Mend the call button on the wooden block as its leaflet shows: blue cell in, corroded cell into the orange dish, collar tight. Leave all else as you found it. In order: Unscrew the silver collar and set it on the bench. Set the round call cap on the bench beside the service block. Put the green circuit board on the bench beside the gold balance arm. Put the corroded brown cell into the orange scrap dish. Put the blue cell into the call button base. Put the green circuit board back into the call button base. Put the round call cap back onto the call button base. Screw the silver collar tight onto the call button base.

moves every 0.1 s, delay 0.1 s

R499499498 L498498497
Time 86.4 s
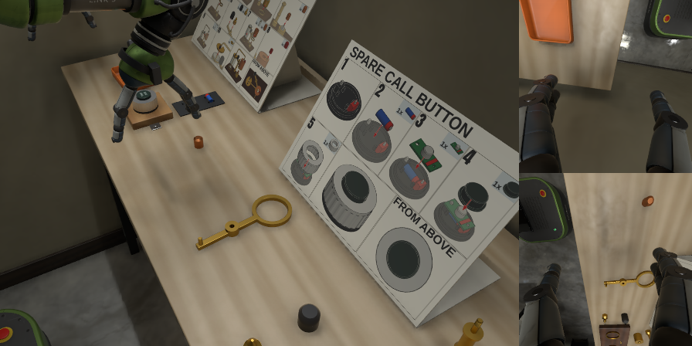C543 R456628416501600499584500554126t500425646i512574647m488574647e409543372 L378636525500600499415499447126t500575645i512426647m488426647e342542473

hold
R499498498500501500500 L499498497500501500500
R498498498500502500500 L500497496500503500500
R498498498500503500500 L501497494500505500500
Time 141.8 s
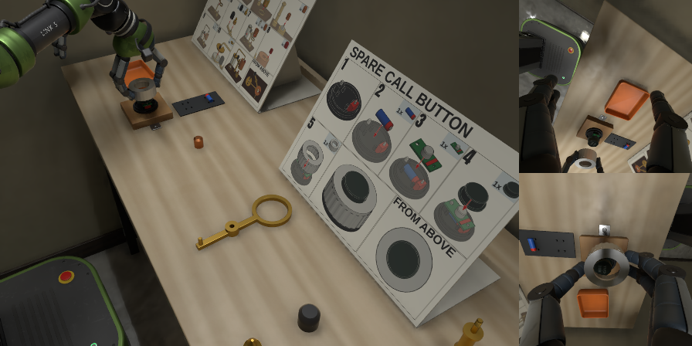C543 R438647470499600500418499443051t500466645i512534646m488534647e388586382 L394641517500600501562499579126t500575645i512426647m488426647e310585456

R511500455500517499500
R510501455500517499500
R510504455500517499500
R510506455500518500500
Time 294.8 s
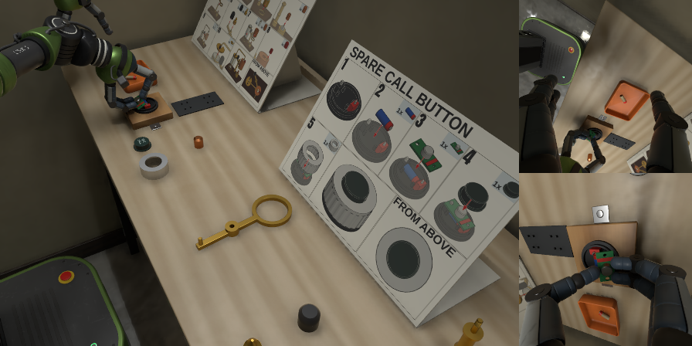C543 R431661479526595514417530453013t500485629i512515630m488514630e386586383 L393641517500600501561500579126t500575645i512426647m488426647e310585456

Rt500505500i500495500m500495500
hold
Rt500499500i500495500
Rt500498500i500501500m500495500
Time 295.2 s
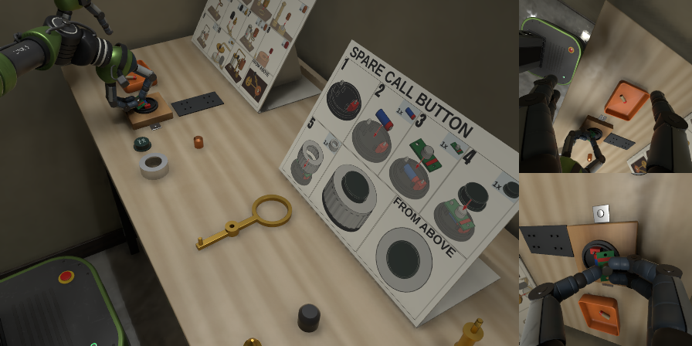C543 R431661479526595514417530453007t500487630i512512631m488510630e386586383 L393641517500600501561500579126t500575645i512426647m488426647e310585456

Ri500501500m500495500
Rt500501500i500499500m500501500
Rt500503498i500497499m500501499
Rt500504498m500500499
Rt500502499i500498500
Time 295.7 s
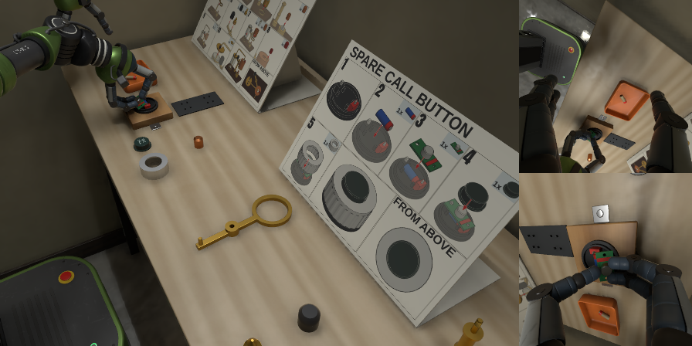C543 R431661479526595514417530453007t500486629i512511630m488509630e386586383 L393641517500600501561500579126t500575645i512426647m488426647e310585456

hold
hold
Ri500498499
Rt500502499
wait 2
R499499499500500501500
R499497499499500502500
R500496499498500504500
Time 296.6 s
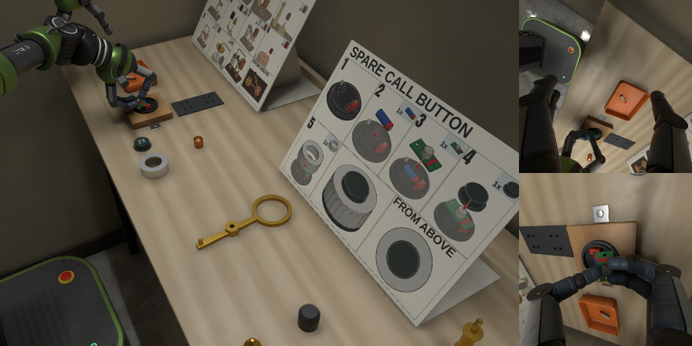C543 R431661479526596514417529452006t500487629i512511630m488509630e386586383 L393641517500600501561500579126t500575645i512426647m488426647e310585456

R500495499498501506500
R500495499497501507500t500501500
R501495499496501508500
R502495500496500508500
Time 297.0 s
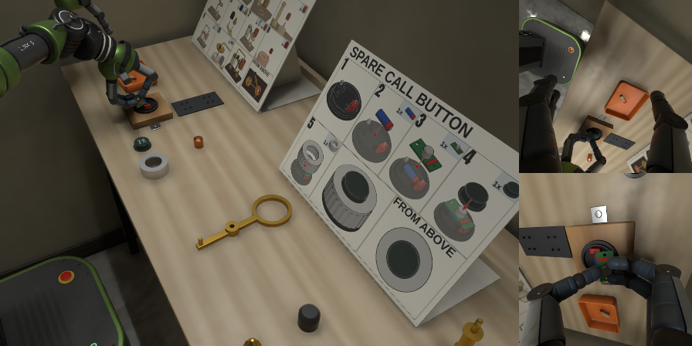C543 R431660479519598511415522452006t500486629i512511630m488509630e387586384 L393641517500600501561500579126t500575645i512426647m488426647e310585456

R503495500496500508500
R503497500496500508500
R504498500495500508500
R504499501495500508500
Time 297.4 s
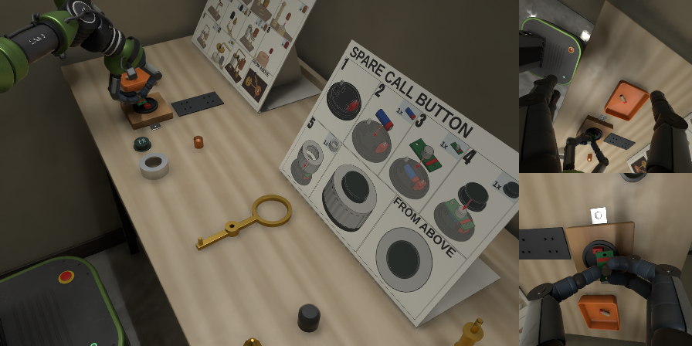C543 R432659479509599506413511452006t500486629i512511630m488509630e388586386 L393641517500600501561500579126t500575645i512426647m488426647e310585456

R505499502495500508500
R505499502496500508500
R506499502496500507500
R505500501497500506500
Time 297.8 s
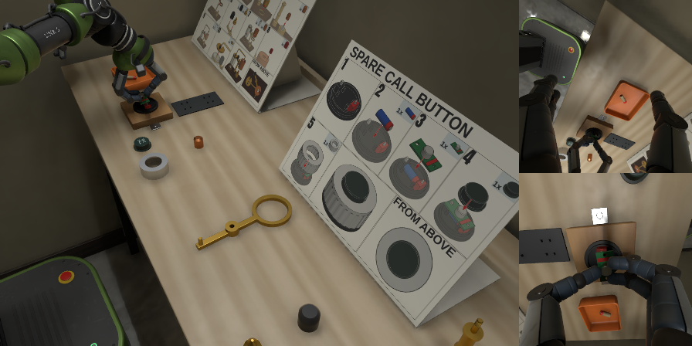C543 R433659480500600500413500451006t500486629i512511630m488509630e390585391 L393641517500600501561500579126t500575645i512426647m488426647e310585456

R504500501498500504500
hold
hold
hold
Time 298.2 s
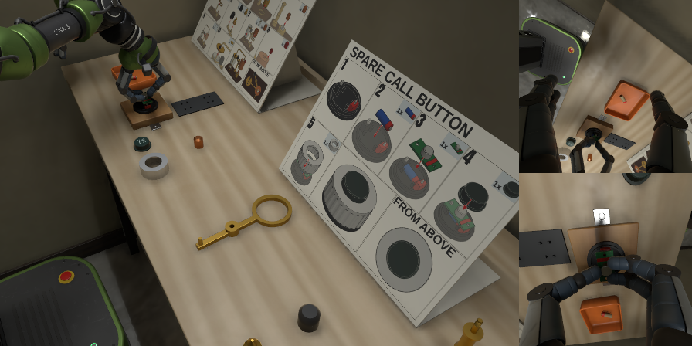C543 R435659480495600498413494451006t500486629i512511630m488509630e392584394 L393641517500600501561500579126t500575645i512426647m488426647e310585456

R499499499500500500500
hold
R499500499
R499501499500501500500
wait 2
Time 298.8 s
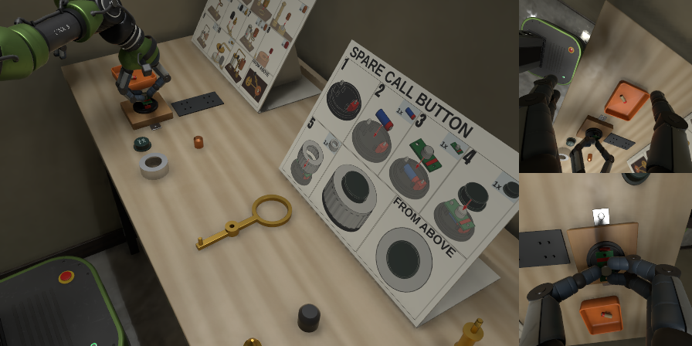C543 R434659480495600497413494452006t500486629i512511630m488509630e392584394 L393641517500600501561500579126t500575645i512426647m488426647e310585456

hold
hold
R499500499
hold
R499501499
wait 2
Rm500500501
